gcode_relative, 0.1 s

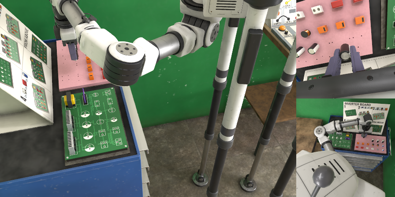R 671 19 1057, 0 0 -100, -32 95 0, 21. Base. Camera 308 914 1732, 8 -71 -70, -100 -10 -2

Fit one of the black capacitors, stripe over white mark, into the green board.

G91 G1 X-4.1 Y12.5 Z-0.3 A0.0 B0.0 C0.0 S0.0
